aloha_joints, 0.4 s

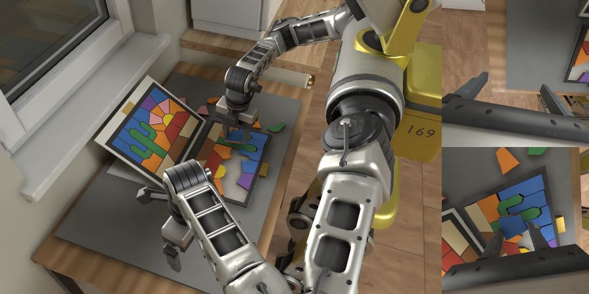R joints 52 27 -78 114 -123 96 0, 328 -57 77, 0 1 -100, -99 14 0, 51. L joints 57 90 -68 132 -98 82 33, 296 341 170, 1 0 -100, -18 -98 0, 110. Torso joints 474. Base. Camera 132 637 839, 22 -63 -75, -94 -33 0
[0.990, 1.563, -1.184, 2.299, -1.708, 1.424, 0.568, 1.00, 0.910, 0.472, -1.370, 1.994, -2.154, 1.682, -0.004, 0.46, 0.474, 0.000, 0.000, 0.000]

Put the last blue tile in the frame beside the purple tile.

[0.990, 1.564, -1.184, 2.299, -1.707, 1.423, 0.568, 1.00, 0.879, 0.196, -1.422, 1.887, -2.228, 1.753, 0.259, 0.43, 0.474, 0.000, 0.000, 0.000]
